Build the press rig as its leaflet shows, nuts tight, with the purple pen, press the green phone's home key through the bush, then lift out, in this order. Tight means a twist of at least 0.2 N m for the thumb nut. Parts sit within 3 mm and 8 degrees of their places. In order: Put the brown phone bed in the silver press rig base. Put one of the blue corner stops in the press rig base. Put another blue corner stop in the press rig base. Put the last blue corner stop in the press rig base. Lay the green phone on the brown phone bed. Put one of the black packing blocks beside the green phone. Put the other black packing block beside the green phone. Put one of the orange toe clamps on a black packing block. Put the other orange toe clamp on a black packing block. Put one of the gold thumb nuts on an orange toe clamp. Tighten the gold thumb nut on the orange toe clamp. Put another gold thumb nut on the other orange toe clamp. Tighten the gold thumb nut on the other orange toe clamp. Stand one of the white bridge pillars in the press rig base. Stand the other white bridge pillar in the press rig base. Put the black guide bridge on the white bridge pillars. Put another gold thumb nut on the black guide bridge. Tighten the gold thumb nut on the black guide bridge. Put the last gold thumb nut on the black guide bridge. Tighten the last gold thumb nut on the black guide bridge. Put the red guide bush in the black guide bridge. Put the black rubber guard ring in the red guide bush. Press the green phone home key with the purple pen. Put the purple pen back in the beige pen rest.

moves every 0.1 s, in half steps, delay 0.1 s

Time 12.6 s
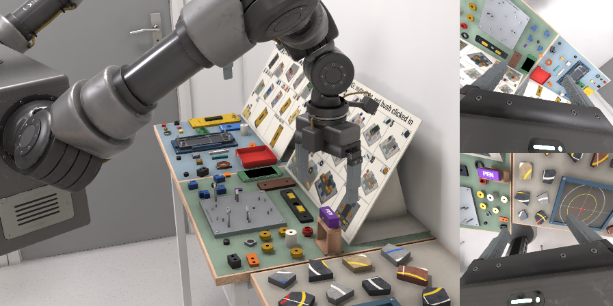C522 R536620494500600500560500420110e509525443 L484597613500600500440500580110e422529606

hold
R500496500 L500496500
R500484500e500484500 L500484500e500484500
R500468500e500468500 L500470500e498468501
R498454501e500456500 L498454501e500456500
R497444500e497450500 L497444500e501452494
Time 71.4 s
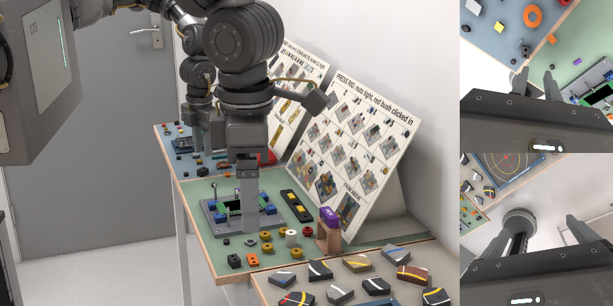C522 R501590425500600500498500400110e449495400 L473655627500600499568499427030e446554672

L491552529
L497552510502498499500
L500540503
hold
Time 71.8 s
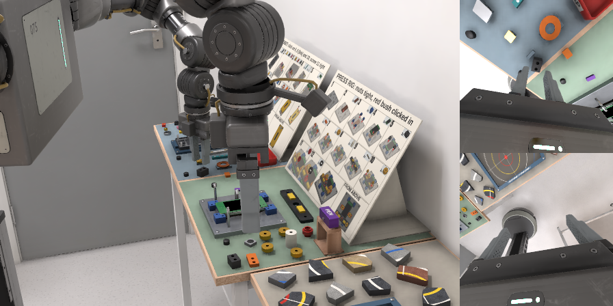C522 R501590425500600500498500400110e449495400 L472664630500600500571500430030e444558672

L500506500500500500500
hold
hold
hold
hold
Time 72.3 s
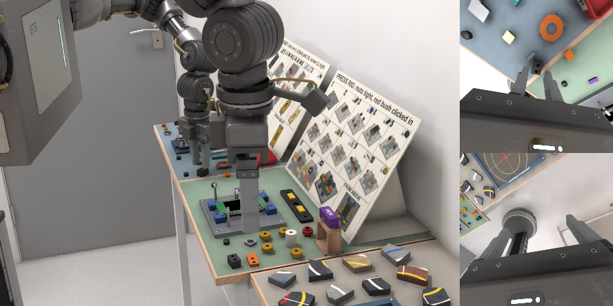C522 R501590425500600500498500400110e449495400 L471665630500600500571500430030e445559672

L500510500
L500522500
L499528498
L499524498
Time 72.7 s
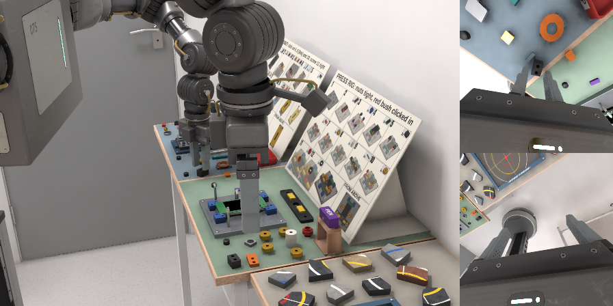C522 R501590425500600500498500400110e449495400 L471667630500600500571500430030e446560671

L500514500
L500504500
hold
L499500498500500500470
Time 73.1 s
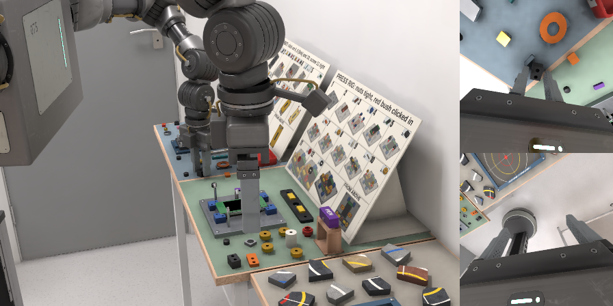C522 R501590425500600500498500400110e449494400 L472671630500600500571500430030e446562671

L500500500
hold
hold
L500496500
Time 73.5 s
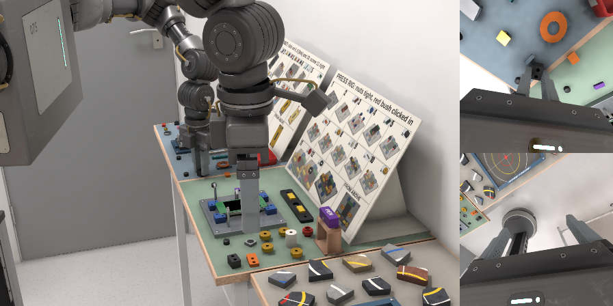C522 R501590425500600500498500400110e449495400 L471671630500600500571500430019e446562671

L502478496500496500500
L505458487500490500500
L517456468500480500500e525480487
L525468450500470500500e547484473
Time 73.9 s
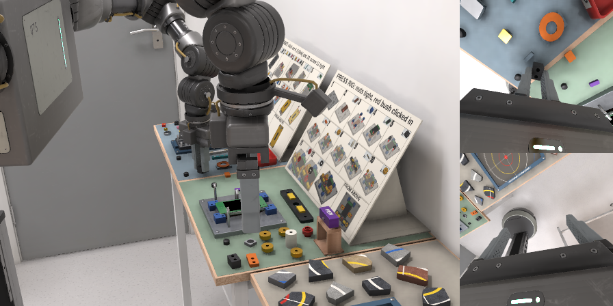C522 R501590425500600500498500400110e449495400 L472665628500600500574500433019e447559670

L532480438500462500500
L532488438500460500500
L531490436500462500500
L529486437500462500500
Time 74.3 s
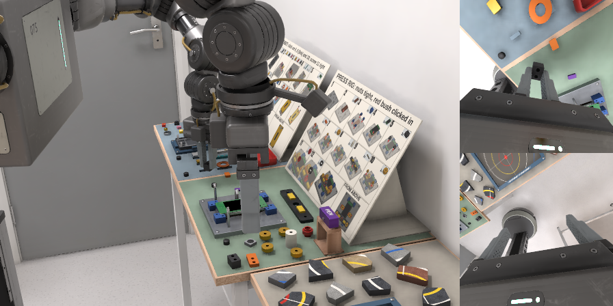C522 R501590425500600500498500400110e449495400 L478662618501600500587500451019e456559665

L529484437500462500500
L532484438500460500500
L532486438500462500500
L533486437498460501500
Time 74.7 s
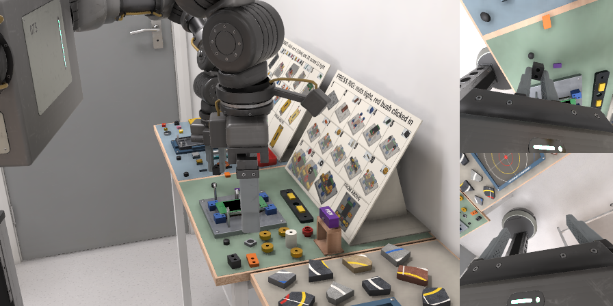C522 R501590425500600500498500400110e449495400 L485658604501600500598500480019e470559653

L531488436498462501500e546492445
L529488437500462500500e544496444
L527488439500462500500e541494444
L525492445500464500500e533502449
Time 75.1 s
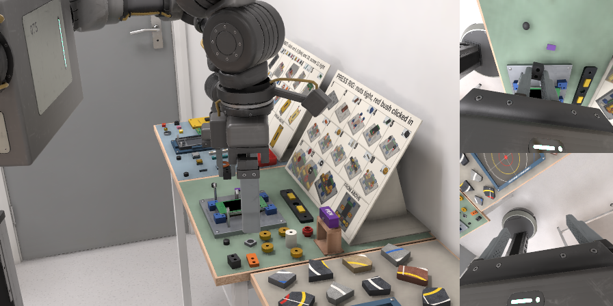C522 R501590425500600500498500400110e449495400 L491656591500600500600500507019e479558642

L522502459500474500500
L513514473500484500500
L507512490499492498500
hold
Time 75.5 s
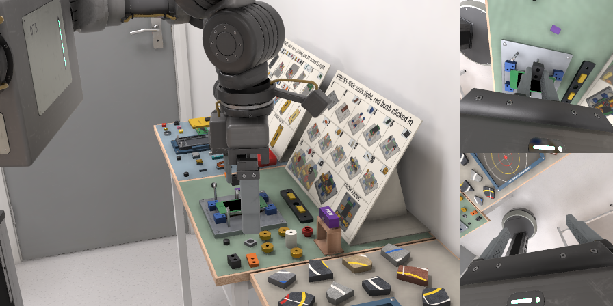C522 R501590425500600500498500400110e449495400 L495657584500600500597500523019e482559636

hold
hold
L499500498
hold
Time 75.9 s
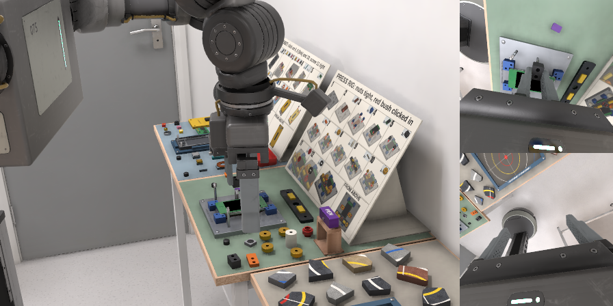C522 R501590425500600500498500400110e449495400 L495657584500600500597500524019e482560636

hold
L500500500
hold
hold
L500502500501498502500
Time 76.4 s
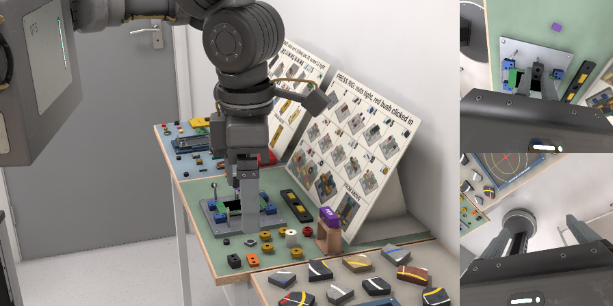C522 R501590425500600500498500400110e449495400 L495657583500600500597500524019e482560636

L500508500
L500512500
L500512500
L502512499
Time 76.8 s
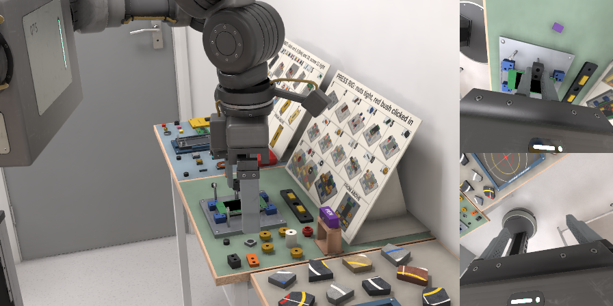C522 R501590425500600500498500400110e449495400 L495659583500600500597500525019e482561635

L500512500
L502516499
L502496499
hold
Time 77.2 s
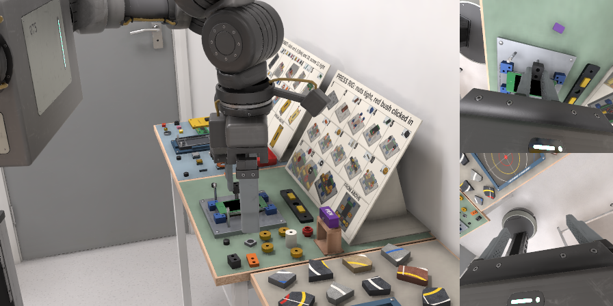C522 R501590425500600500498500400110e449495400 L495661584499600500597500525019e482563635

hold
hold
hold
hold
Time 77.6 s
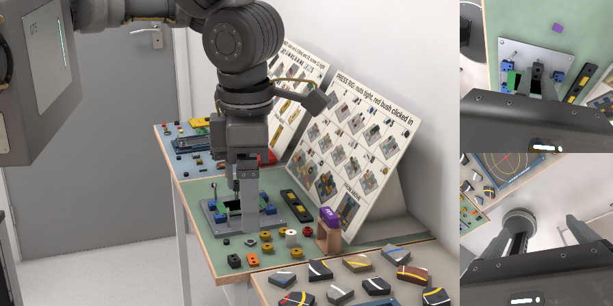C522 R501590425500600500498500400110e449495400 L495660584500600500597500525019e482562635

L500498497
L502496499499500498500
L500496500
L500502500
L500510503
L501514502
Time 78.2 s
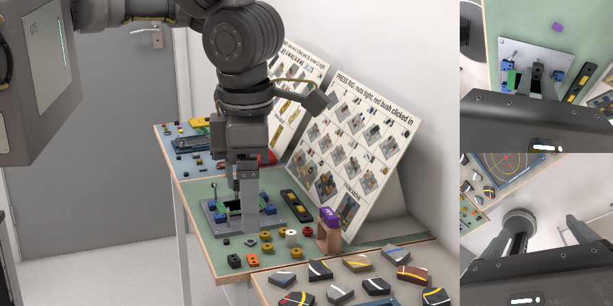C522 R501590425500600500498500400110e449495400 L495660584500600500597500525019e482562636

L501516502
L500514500
L498512501
L500512500
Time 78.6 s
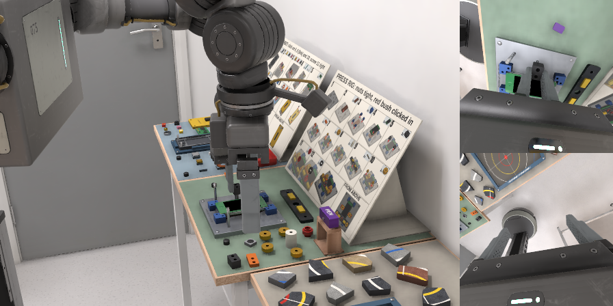C522 R501590425500600500498500400110e449495400 L495662584500600500597500525019e482564635

L501510502
L500512500
L500512500
L500512500
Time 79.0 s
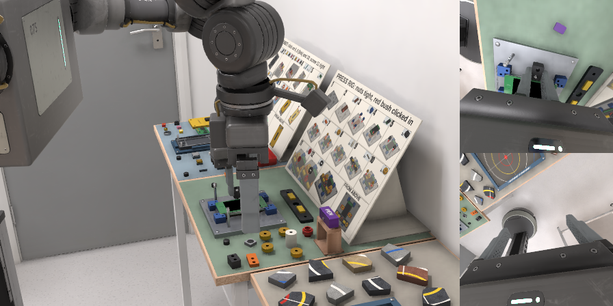C522 R501590425500600500498500400110e449495400 L495665584500600500597500525019e482566635

L500510500
L500512500
L500512500
hold
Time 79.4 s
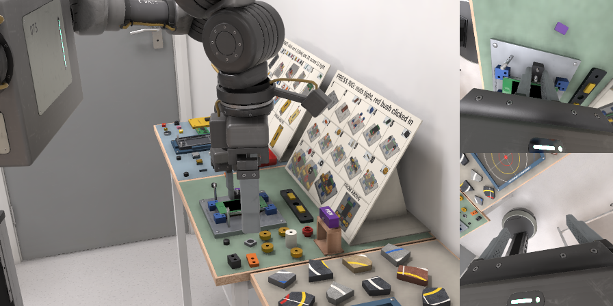C522 R501590425500600500498500400110e449495400 L495667584500600500597500525019e482567635

hold
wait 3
L500500503
hold
hold
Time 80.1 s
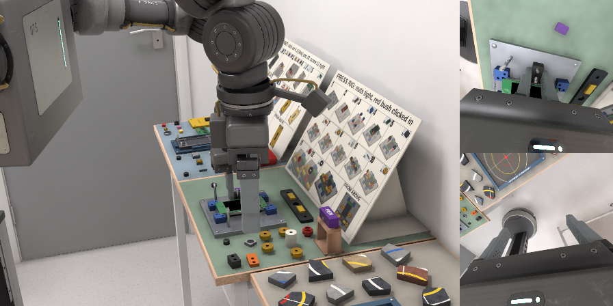C522 R501590425500600500498500400110e449495400 L495668584500600500597500525019e482568635

L501500502500498500515
L501500502500498500507
hold
hold
L499498498
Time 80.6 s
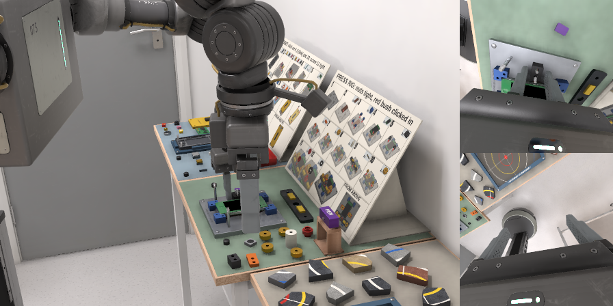C522 R501590425500600500498500400110e449495400 L496668584500600500597500526026e481568635

L498482497
L499460491
L499442468
L497436438500498500504e531458453
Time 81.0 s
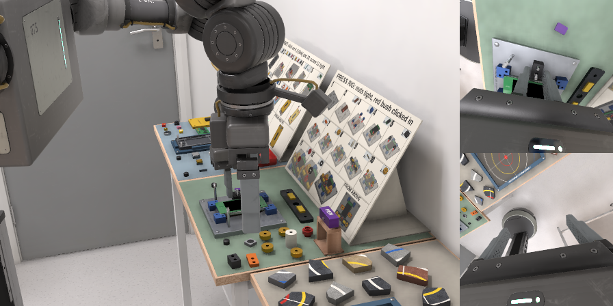C522 R501590425500600500498500400110e449495400 L495664583500600500597500526026e482565635

L495454410500496500500
L495478393500494500500
L492496385501492502497
L492500385e533498385
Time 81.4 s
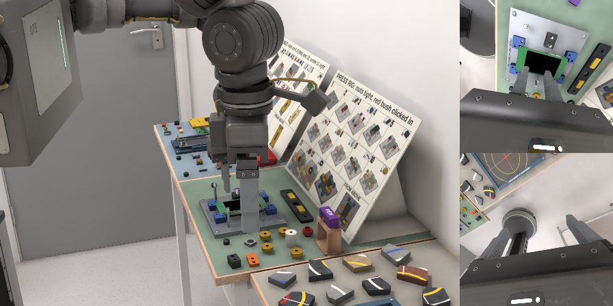C522 R501590425500600500498500400110e449495400 L495655567501600500596499528030e489561622

L492502385500494500500e527490377
L493504387500494500500e518492378
L493506384500494500500e509504383
L495506387499494498500e501512396
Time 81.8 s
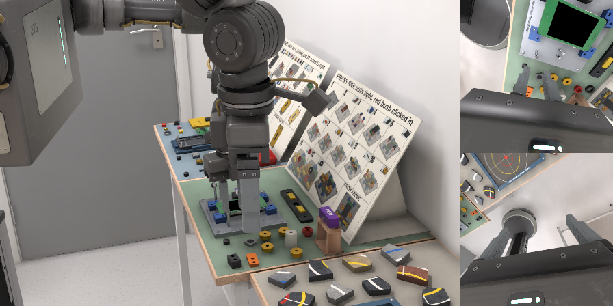C522 R501590425500600500498500400110e449494400 L494655544500600500595500533027e495560598

L498516401499494498500e494520403
L499528417500494500500
L500538446
L499542468
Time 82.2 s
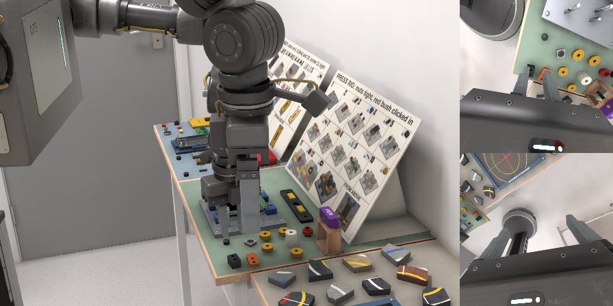C522 R501590425500600500498500400110e449494400 L493659524500600501593500537027e494563578

L500530490
hold
L501502502499500498500
hold
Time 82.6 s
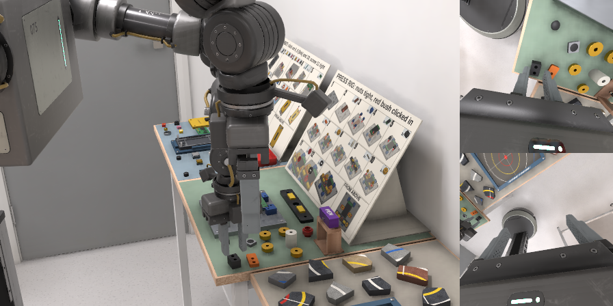C522 R501590425500600500498500400110e449494400 L493665519500600501593500537027e493568573

hold
L499514498
L498526497
L498534497
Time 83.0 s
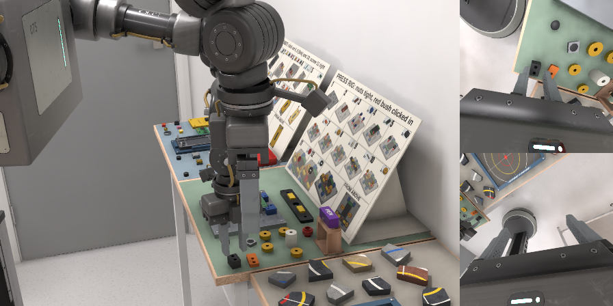C522 R501590425500600500498500400110e449494400 L493666519501600500593499537027e492569573

L499528498
L500516500
hold
hold
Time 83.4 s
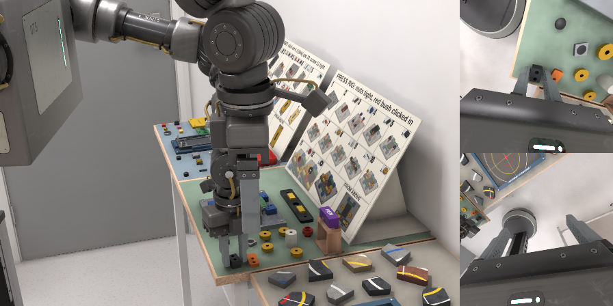C522 R501590425500600500498500400110e449494400 L493671519501600500593499537027e491573572

L500500500500500500473
hold
hold
hold
hold
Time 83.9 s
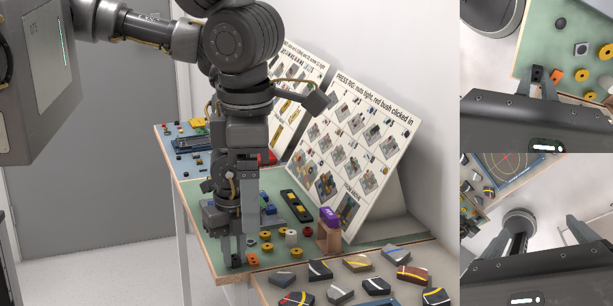C522 R501590425500600500498500400110e449494400 L493671519501600500593499537019e491573572

hold
L500490503
L499474506
L502458523500502500500
L509450550500506500500e517456554
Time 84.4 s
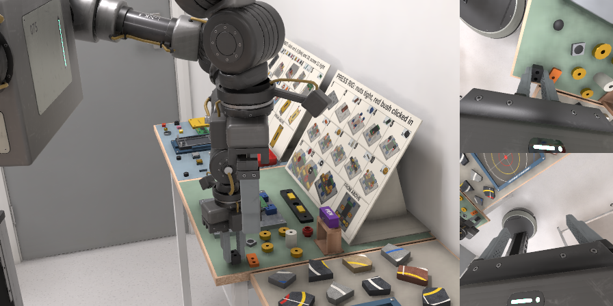C522 R501590425500600500498500400110e449494400 L493667521501600500593499537019e492570574

L516454577498508501500e517456579
L519468592498508501500e512464592
L521476598501508502500
L522480600501508502500
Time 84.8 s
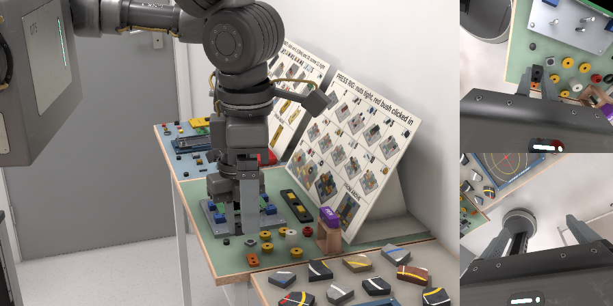C522 R501590425500600500498500400110e449495400 L496660535501600499595499532019e495563587

L524480596500508500500
L519484588500508500500
L515492573502508499500
L512506551
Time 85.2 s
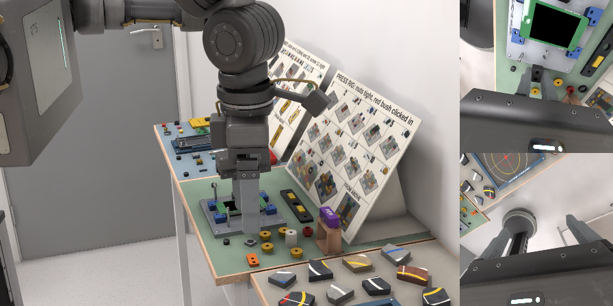C522 R501590425500600500498500400110e449495400 L500656554501600499596500527019e494559606

L508514529
L504508512
hold
hold
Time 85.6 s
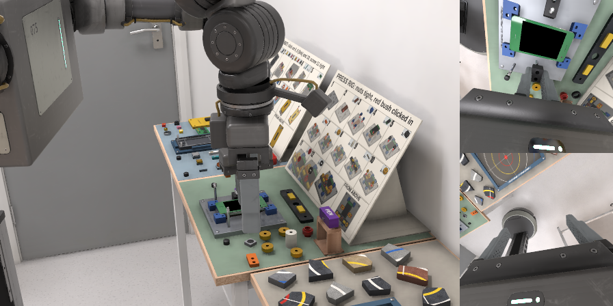C522 R501590425500600500498500400110e449495400 L502658559501600500597499525019e492559612

hold
L500502500500502500500
L499504498
L500508497498504501500
L499510498e501502494
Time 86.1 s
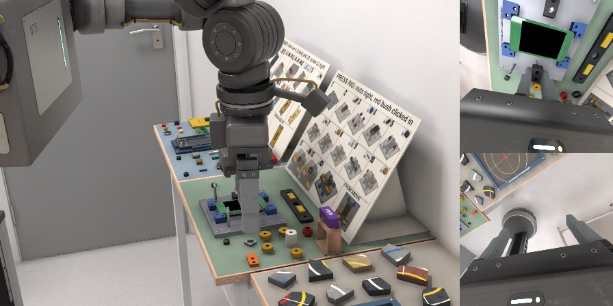C522 R501590425500600500498500400110e449495400 L501658559501600500597499524019e492560611

L498512501
L500512500
L500512500
L500512500
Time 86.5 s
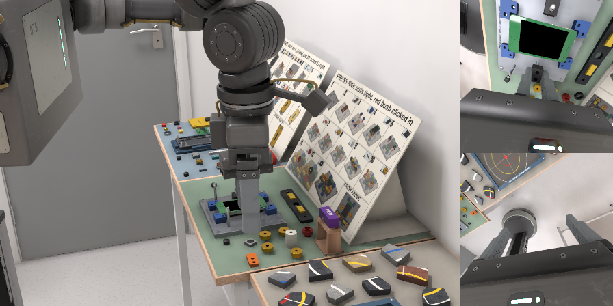C522 R501590425500600500498500400110e449495400 L501661559500600499597500523019e492561611

L498512501
L498512501
L498512501
L500512500
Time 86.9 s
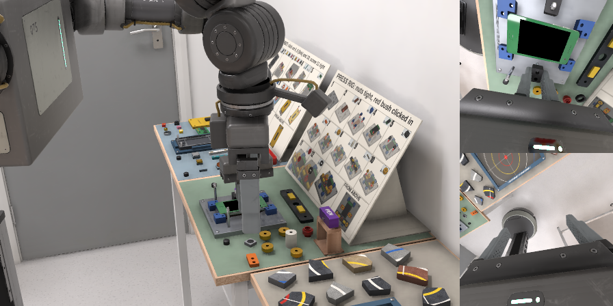C522 R501590425500600500498500400110e449495400 L501663559500600499597500523019e492562611

L499514498
L499512498
L498512501
L498512501
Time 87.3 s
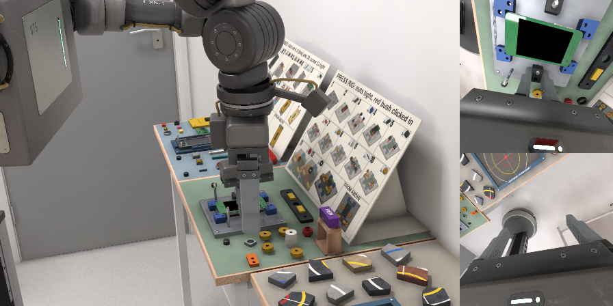C522 R501590425500600500498500400110e449495400 L501665559501600500597500523019e492564610

L497514500
L499512498
hold
hold
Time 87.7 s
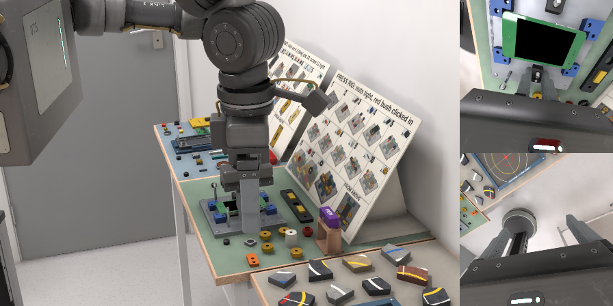C522 R501590425500600500498500400110e449495400 L501668559501600499597499523019e492566610

hold
L499502498500500500514
L499502498500500500507
hold
hold
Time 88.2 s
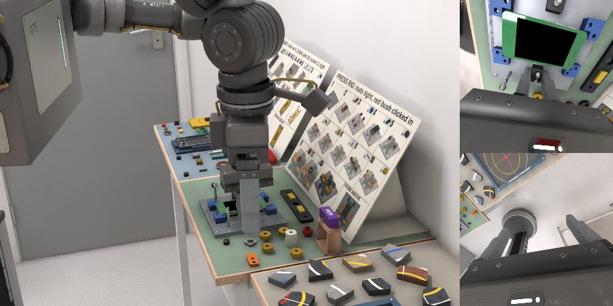C522 R501590425500600500498500400110e449495400 L501668559501600500597499523026e492566610

L502486499500500500504
L499464496
L501454470
L500464428500502500500e514476438
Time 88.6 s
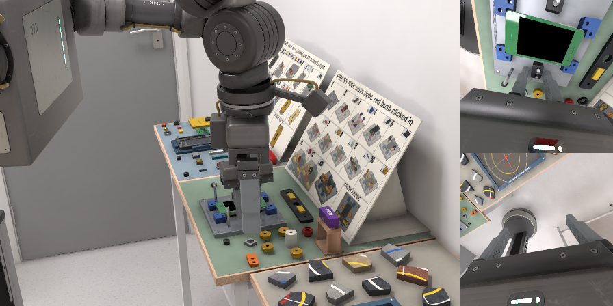C522 R501590425500600500498500400110e449495400 L501664558501600500597499523030e492564610

L500484397501506502500e515494401
L502502383501506502500e509508385
L503514384500504500500e501518388
L503522392500504500500e494522389
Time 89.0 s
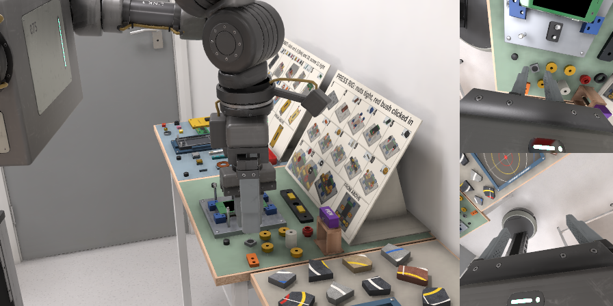C522 R501590424500600500498500400110e449494400 L502662538500600500598500520030e495563593

L502526410499504498500e490522407
L502528437499504498500e488520432
L503522466e490520463
L501512487e495512486
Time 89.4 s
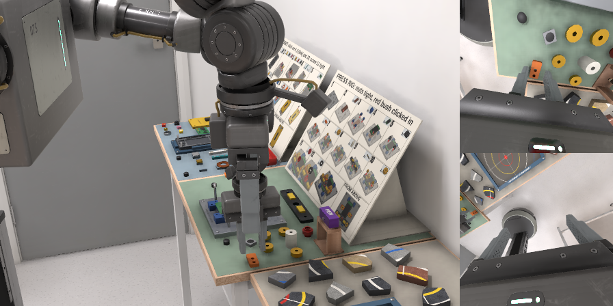C522 R501590425500600500498500400110e449495400 L503667521500600500598500518030e493567574

hold
hold
L500498500
hold
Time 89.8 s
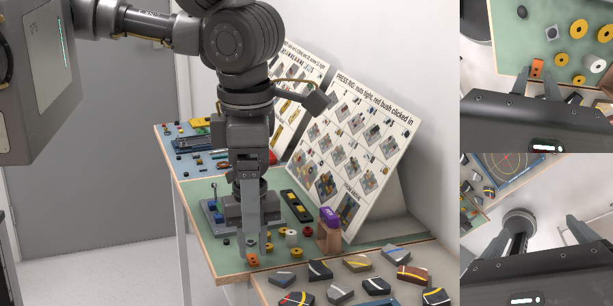C522 R501590425500600500498500400110e449494400 L503668520500600500598500518030e492568572

hold
L500510500
L498520501
L498522501
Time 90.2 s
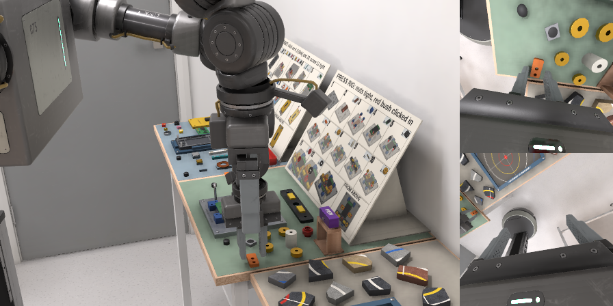C522 R501590425500600500498500400110e449494400 L503669520500600500598500518030e492569572

L500518500
L500512500
hold
hold
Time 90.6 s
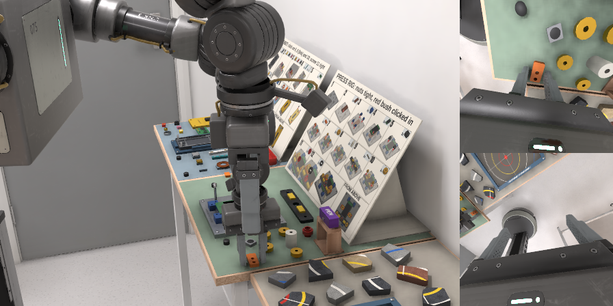C522 R501590425500600500498500400110e449494400 L502672520500600500598500518030e491571571

L500498500500500500470
hold
hold
hold
hold
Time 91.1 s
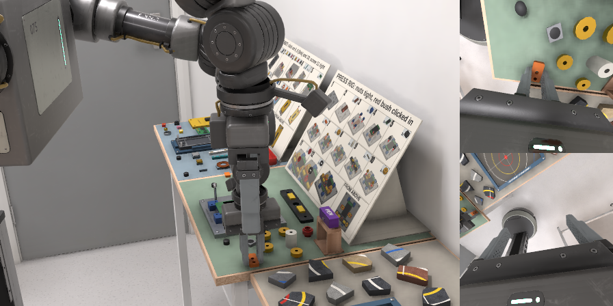C522 R501590425500600500498500400110e449494400 L503672520500600500598500518019e492571571

hold
L500496503
L499480513
L500460527500498500500
L499456560
L498464593501496502500
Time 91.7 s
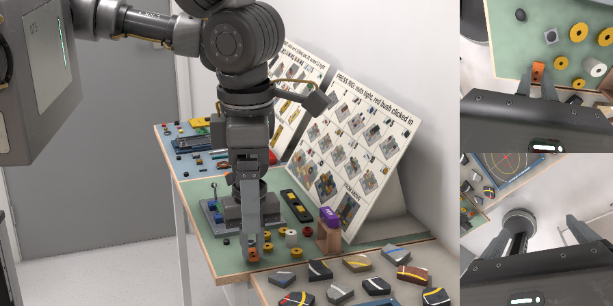C522 R501590424500600500498500400110e449494400 L502667524501600500598499518019e493567579

L497468613501494502500e509470612
L495466617500494500500e503466614
L495466612500494500500e496466611
L496474604501494502500e491468600
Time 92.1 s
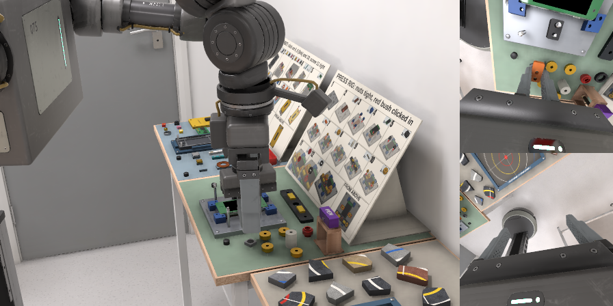C522 R501590425500600500498500400110e449494400 L502661543501600500598499521019e494562596

L497490578e489482574
L499504550501498502500
L499510523
hold
